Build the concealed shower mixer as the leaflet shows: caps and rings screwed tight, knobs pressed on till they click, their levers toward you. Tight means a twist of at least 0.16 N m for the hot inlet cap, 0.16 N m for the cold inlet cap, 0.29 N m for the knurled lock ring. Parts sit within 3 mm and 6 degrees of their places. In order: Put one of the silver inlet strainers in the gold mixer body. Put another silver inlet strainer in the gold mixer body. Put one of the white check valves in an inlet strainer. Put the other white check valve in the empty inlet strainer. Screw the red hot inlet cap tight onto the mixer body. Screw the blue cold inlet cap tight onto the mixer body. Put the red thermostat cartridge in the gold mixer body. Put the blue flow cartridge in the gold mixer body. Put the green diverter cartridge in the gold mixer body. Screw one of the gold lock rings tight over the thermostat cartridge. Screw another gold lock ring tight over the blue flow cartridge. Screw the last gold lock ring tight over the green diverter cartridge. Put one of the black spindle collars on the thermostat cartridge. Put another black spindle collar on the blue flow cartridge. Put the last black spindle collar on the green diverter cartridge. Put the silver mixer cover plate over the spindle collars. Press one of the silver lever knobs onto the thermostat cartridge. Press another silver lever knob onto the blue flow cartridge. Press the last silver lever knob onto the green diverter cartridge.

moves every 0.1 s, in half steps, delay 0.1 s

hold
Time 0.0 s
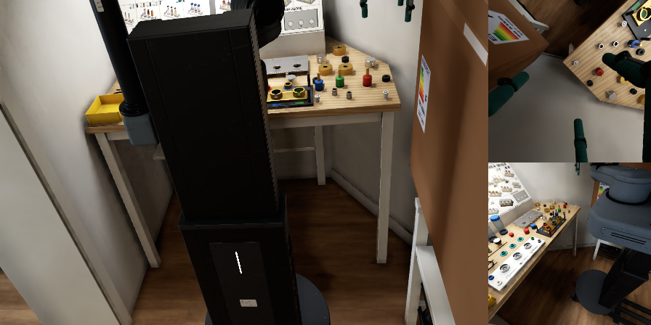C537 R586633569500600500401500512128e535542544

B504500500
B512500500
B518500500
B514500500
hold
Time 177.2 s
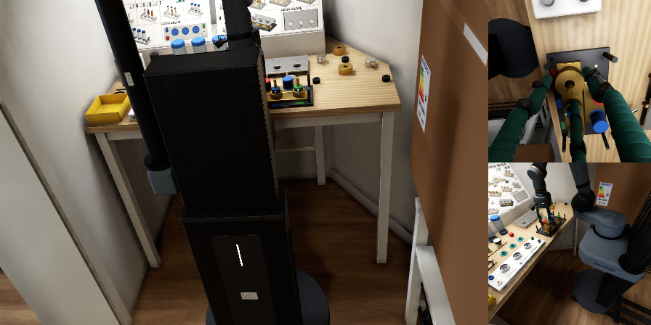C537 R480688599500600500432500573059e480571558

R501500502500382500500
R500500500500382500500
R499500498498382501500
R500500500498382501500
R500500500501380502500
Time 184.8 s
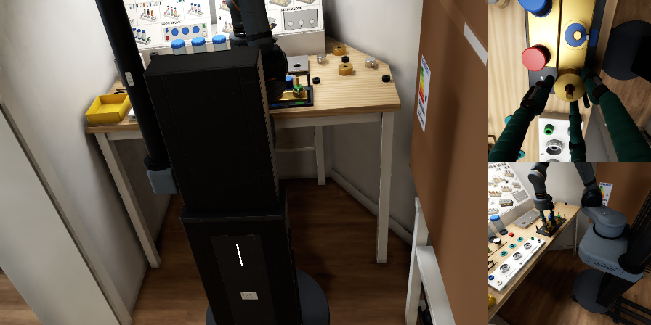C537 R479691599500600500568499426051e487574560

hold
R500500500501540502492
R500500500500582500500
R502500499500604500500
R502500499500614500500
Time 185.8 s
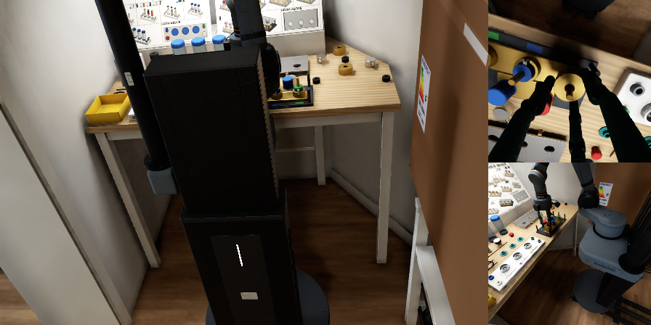C537 R479691599500600500423500436051e484573560

R502500499500618500500
R500500500500620500500
R500500500500620500500
R502500499500618500500
R502500499500618500500
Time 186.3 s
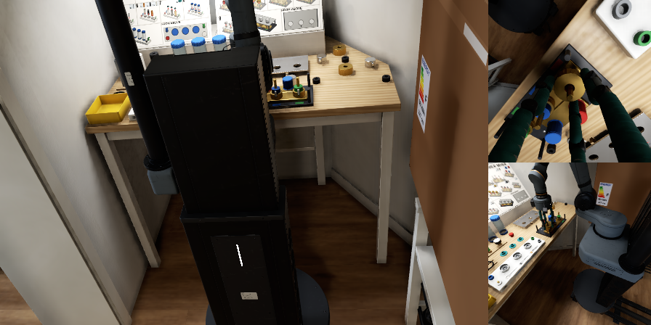C537 R479691599500600500409500542051e481572561

R502500499500620500500e494498502
R500500500500620500500
R500500500500618500500
R500500500500618500500
R500500500500618500500
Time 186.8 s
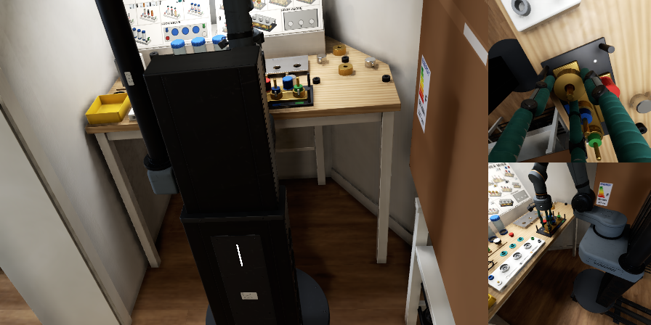C537 R479692599500600500498500600051e478571562

R500500500500620500500
R502500499500620500500
R502500499500616500500
R502500499500608500500
R502500499500592500514
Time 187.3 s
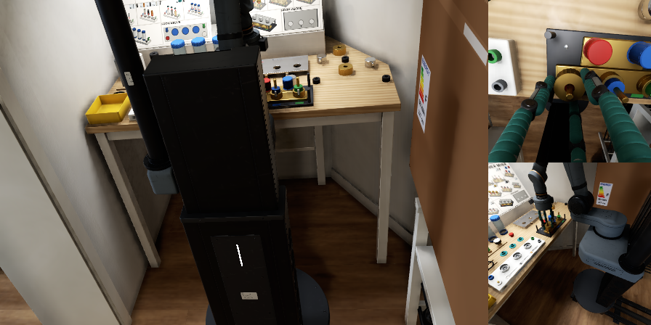C537 R479692599500600500588500548051e474571562

R502500499500556500508
hold
hold
R498498501500492500500
R500484500500460500500
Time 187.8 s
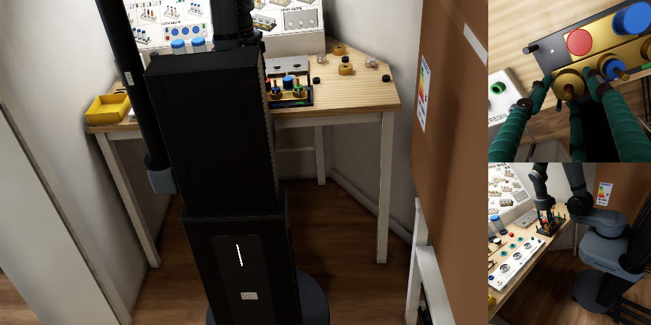C537 R479691598500600500596500527059e473571562

R501472502500422500500
R501480502500396500500e521496481
R500494500500386500500
R502500499498382501500
R500500500498380501500
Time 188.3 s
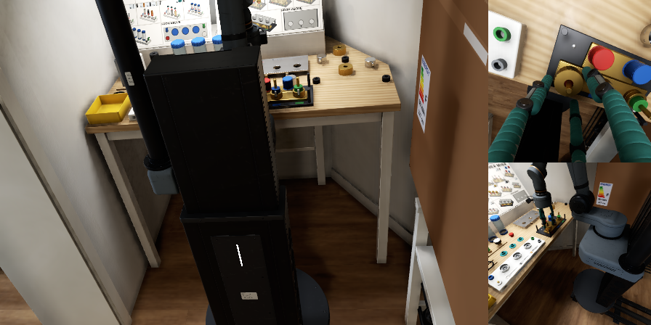C537 R480688599501600500536500593059e477570559

R498500501500380500500
R500500500501382502500
R500500500499382503500
R500500500498382501500
R498500501500382500500
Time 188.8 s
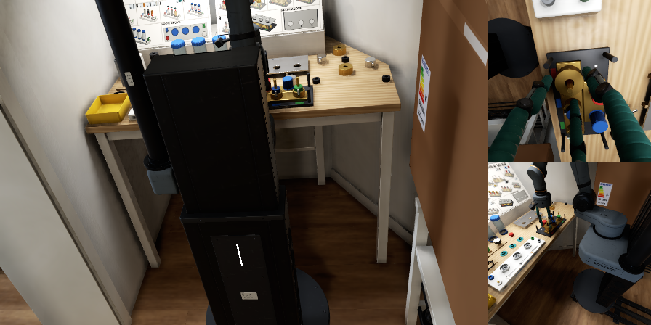C537 R480687599500600500432500573059e481571558

R500500500500382500500
R500500500498382501500
R500500500498382501500
R500500500500380500500
R500500500501380502500
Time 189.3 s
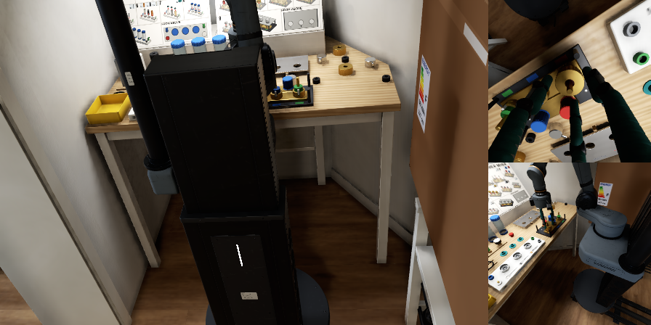C537 R479687599501600500405501470059e484571558

R500500500498382501500
R500502500498382501500
R500502500500382500500
R500500500500382500500
R500498500500382500500
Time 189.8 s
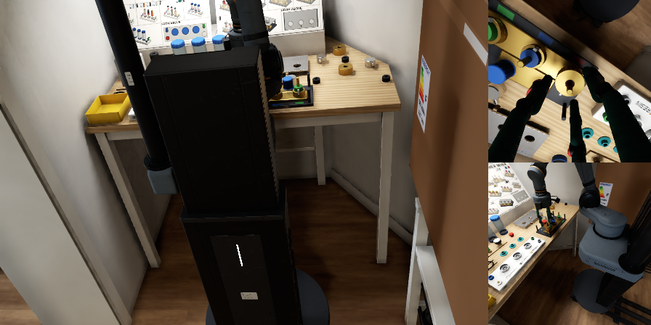C537 R479688599500600500486500401059e486572557

R500502500500382500500
R501516502500390500500
R501528502500406500486
R500522500500444500500
hold
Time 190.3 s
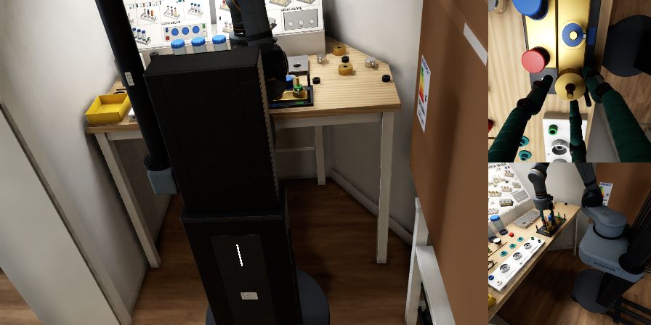C537 R479692599500600500567500426052e487574560

hold
hold
hold
R501498502500540500495
R501498502500580500500
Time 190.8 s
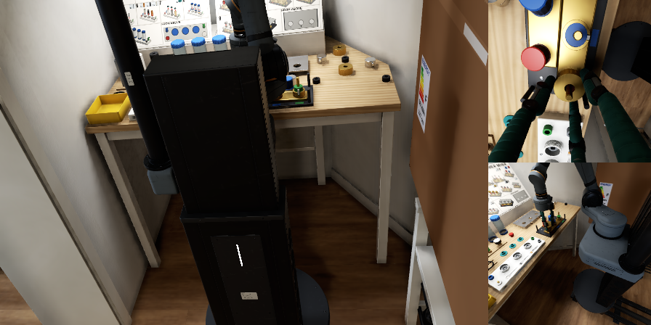C537 R479692599500600500559500419049e487574560

R501498502500602500500
R501498502500614500500
R500498500500620500500
R500498500500618500500
R500498500500618500500
